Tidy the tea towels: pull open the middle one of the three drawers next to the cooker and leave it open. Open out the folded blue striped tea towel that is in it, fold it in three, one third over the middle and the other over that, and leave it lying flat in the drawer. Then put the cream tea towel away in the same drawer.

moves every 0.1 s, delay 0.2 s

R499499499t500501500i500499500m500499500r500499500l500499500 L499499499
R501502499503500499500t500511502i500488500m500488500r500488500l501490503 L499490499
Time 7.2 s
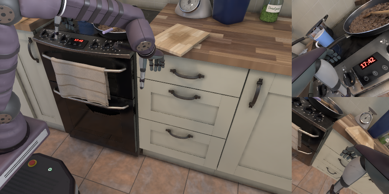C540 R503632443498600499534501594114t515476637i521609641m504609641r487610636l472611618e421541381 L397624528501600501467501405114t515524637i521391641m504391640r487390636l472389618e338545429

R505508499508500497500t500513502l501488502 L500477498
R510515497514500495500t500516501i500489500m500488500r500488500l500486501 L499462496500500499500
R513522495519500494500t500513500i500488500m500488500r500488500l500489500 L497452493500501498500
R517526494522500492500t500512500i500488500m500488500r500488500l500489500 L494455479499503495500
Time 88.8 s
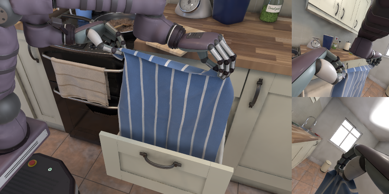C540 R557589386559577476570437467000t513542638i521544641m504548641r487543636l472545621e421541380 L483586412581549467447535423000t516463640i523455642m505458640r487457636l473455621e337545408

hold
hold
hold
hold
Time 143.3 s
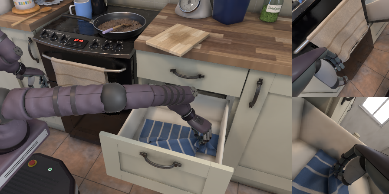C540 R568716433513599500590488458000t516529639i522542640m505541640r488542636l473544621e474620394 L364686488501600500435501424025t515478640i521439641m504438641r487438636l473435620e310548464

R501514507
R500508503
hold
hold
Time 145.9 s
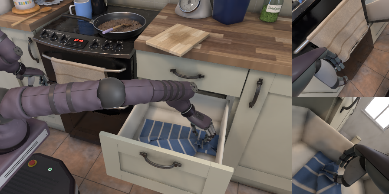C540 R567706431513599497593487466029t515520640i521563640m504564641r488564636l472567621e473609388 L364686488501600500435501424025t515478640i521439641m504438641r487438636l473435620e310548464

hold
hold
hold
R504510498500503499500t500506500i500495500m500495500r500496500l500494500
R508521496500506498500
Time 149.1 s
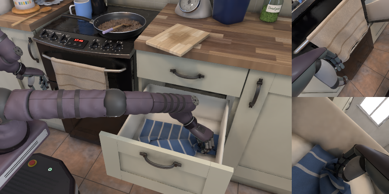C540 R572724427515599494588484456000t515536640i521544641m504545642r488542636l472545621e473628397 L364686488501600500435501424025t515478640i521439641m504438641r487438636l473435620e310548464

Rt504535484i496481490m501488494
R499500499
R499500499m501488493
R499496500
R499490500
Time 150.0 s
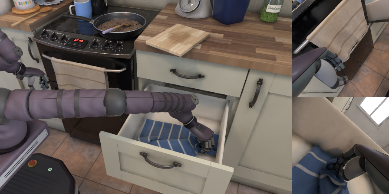C540 R571722427515599494588484456000t515542639i523543641m506547643r488542636l472545621e474625396 L364686488501600500435501424025t515478640i521439641m504438641r487438636l473435620e310548464

R496465492499494498500i495485491
R495466491499494498500t504517491
R495473494499495498500
R497482495
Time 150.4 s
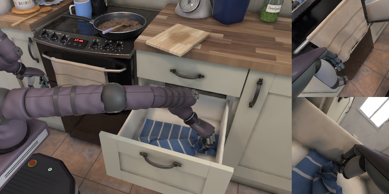C540 R571713425517598494590482460000t514554634i521537638m503542640r488542636l472545621e474615391 L364686488501600500435501424025t515478640i521439641m504438641r487438636l473435620e310548464

R498491498t501484505i500509502m501504500r500504500l500504500
hold
Rt501485505i500507502
Rt503504499i499496498m501496497
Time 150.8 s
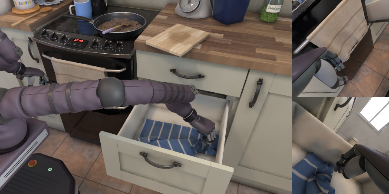C540 R570707424519598494591480464000t514553634i521539638m504544640r488544636l472547621e474610389 L364686488501600500435501424025t515478640i521439641m504438641r487438636l473435620e310548464

Rt503508497i498494497m501494497
Rt503503499i499496498m501496498
Rt502493503i500501501m500498499
Rt502491504i500502501m500499499
hold
Rt502491504
Rt502492503
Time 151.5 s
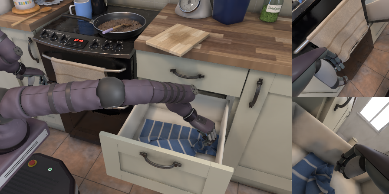C540 R570707424519598494591480464000t514554634i521539638m504545641r488546636l472549621e474610389 L364686488501600500435501424025t515478640i521439641m504438641r487438636l473435620e310548464

hold
Rt502494503i500501501m501498499
Rt502497502i499499500m501497499
Rt502496502i499500500m501498499
Rt502488505i500504502m501500500
hold
Rt502489504
Rt502488504
Rt502489504
Rt502494503i500501501m500498499
Rt502496502m500498498
Rt502493503i500502501m501499499
Rt502488505i500505502m501500500
Rt502491504i500503502
Rt502492503i500502501m501499499
Rt502489504i500504502
Rm500500499
Rt502495503i499501501m500498499
Rt502496502i499500500
Rt502493503i500502501
Rt502486505i501505502m501500500
Rt502488505i500504502
Rt502489504
Rt502490504
Ri500503502m501499499
Rt502491504i500503501
Rt502490504
Rt502491504
Rt502494503i500501501m501498499
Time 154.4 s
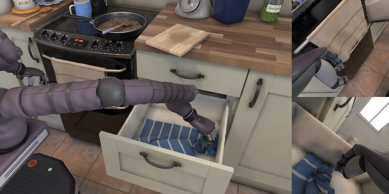C540 R570707424519598494591480464000t514554634i521539638m503545640r488546636l472549621e474610389 L364686488501600500435501424025t515478640i521439641m504438641r487438636l473435620e310548464

hold
Rt502491503i500502501m501499499
Rt501487505i500505503m500500499
Rt501489504i500504502m500499499
Rt502495503i499501501m501498499
Rt502493503i500502501
Rt502491503i500503501m501499499
Rt502487505i500505502m501500500
Rt502493503i500502501m500498499
Rt502498501i499499500m501497498
Rt502495502i500501500m501498498
R499499500501500501500t502494503i500502501
R499505501502502505500t502488504i501506502m500502500r500504500l500503500
R498512503504503509500t501477506i501514503m500508500r500509500l500510500
R497519505506505512500t501472506i501516502m500511500r500509499l501508499
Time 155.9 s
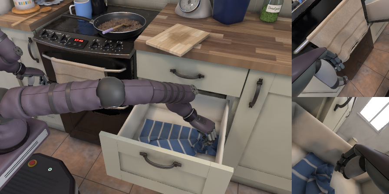C540 R570707424518598494591481464000t514554634i521539637m504545640r488546636l472549621e474611389 L364686488501600500435501424025t515478640i521439641m504438641r487438636l473435620e310548464

R496523506506505513500t501470506i501517503m500509500r500510500l500510500
R497527505505505511500t501469508i502517505m500510502r500507500
R499528504i502519507m500511503
R500526501m500511503
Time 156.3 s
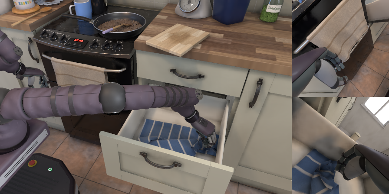C540 R569714426506600499591494458000t513554630i521541633m503548637r488558636l473561621e474620390 L364686488501600500435501424025t515478640i521439641m504438641r487438636l473435620e310548464

R500522500501500501500m500511503
R500517499
R499513499
R499508499
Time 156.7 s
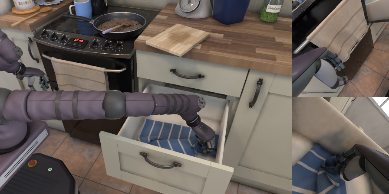C540 R569722427501600501590499457000t513554630i521541633m503550637r488561636l472563621e474627393 L364686488501600500435501424025t515478640i521439641m504438641r487438636l473435620e310548464

Rm500510503
hold
Rm500511503
Rm500513504
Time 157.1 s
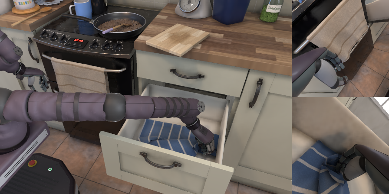C540 R569725427501600501590499457000t513554630i521541633m503551637r488561636l472563621e474629393 L364686488501600500435501424025t515478640i521439641m504438641r487438636l473435620e310548464

Rm501514504
Rm501513504
Rt503483504i499511503m502508503
Rt501492501i498504501m501505502
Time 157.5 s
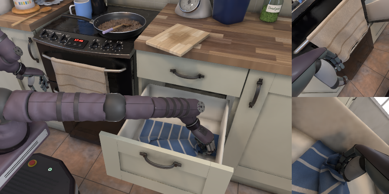C540 R569725427501600501590499457012t514532638i522555639m504562640r488561636l472563621e474629393 L364686488501600500435501424025t515478640i521439641m504438641r487438636l473435620e310548464

Rt501493501i499504501
Rt501493501m500503502
Rm500502502
Rm500501501
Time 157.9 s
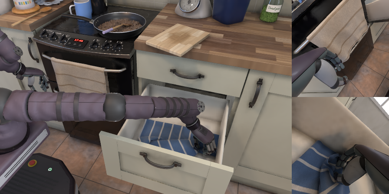C540 R569725426501600501590499457024t516523640i521561641m505564641r488561636l472563621e474629393 L364686488501600500435501424025t515478640i521439641m504438641r487438636l473435620e310548464

R499500500t499495500m499501501
Rm499501501
Rm499500500
Ri500501500r500496500l500496500
R496493501i500502500m500502500r500498500l500499500
R491483503t500491500i500509500m500509500r500509501l500509501
R486473505t500485500i500516500m500515500r500516500l500515501
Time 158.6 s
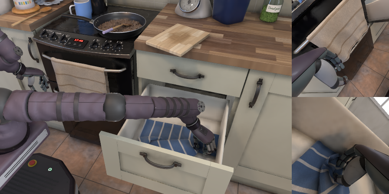C540 R569725427501600501590499457026t515521639i521561640m504562641r488558636l472561621e474629393 L364686488501600500435501424025t515478640i521439641m504438641r487438636l473435620e310548464

R481469505t500486500i500515500m500514499l500518499
R482474505r500512499
R487484502m500503500l500506499
hold
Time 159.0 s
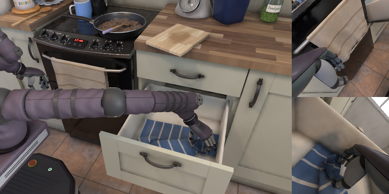C540 R564717428502600501590499457059t515505639i521578641m504579640r488576636l472581621e474619390 L364686488501600500435501424025t515478640i521439641m504438641r487438636l473435620e310548464

hold
hold
hold
R503500499t500506500i500493500m500493500r500493500l500493500
R507503497t500511500i500488500m500488500r500488500l500488500
